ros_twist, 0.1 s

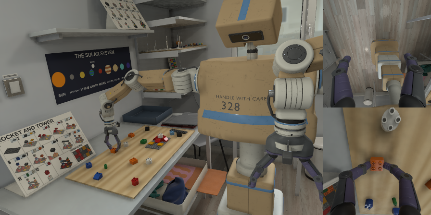R 32 -758 32, 0 0 -100, -2 100 0, 26, tips 0 -22 146, 0 21 146. L 391 120 234, 0 0 -100, 0 -100 0, 126, tips 0 75 146, 0 -74 147. Base. Camera 911 104 591, -83 -48 -27, -47 87 -10

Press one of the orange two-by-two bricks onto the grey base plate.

right_twist: {linear: {x: 0.000, y: 0.000, z: 0.000}, angular: {x: 0.00, y: 0.00, z: 0.00}}
right_gripper: {position: 0.011}
right_thumb: {thumb_x: 0.000, thumb_y: 0.000, thumb_z: 0.000}
right_index: {index_x: 0.000, index_y: 0.000, index_z: 0.000}
left_twist: {linear: {x: 0.000, y: 0.000, z: 0.000}, angular: {x: 0.00, y: 0.00, z: 0.00}}
left_gripper: {position: 0.126}
left_thumb: {thumb_x: 0.000, thumb_y: 0.000, thumb_z: 0.000}
left_index: {index_x: 0.000, index_y: 0.000, index_z: 0.000}
cmd_vel: {linear: {x: 0.000, y: 0.000}, angular: {z: 0.00}}
